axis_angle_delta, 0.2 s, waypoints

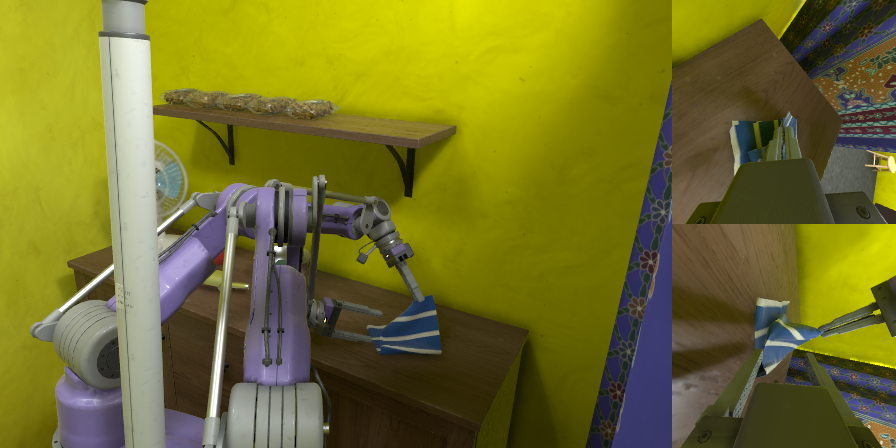R 542 -17 855, 67 -67 -33, 23 -23 95, 61. L 651 -89 907, -10 -63 -77, -61 -57 55, 3. Camera -427 -512 1508, 80 50 -34, 53 -85 2

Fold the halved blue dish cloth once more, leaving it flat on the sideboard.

right position: -0.5 0.2 -0.5; rotation: 0.61 0.73 -0.33 0.1; gripper: 6.2
left position: -1.0 -1.4 1.6; rotation: -0.86 0.45 -0.26 0.1; gripper: 0.4
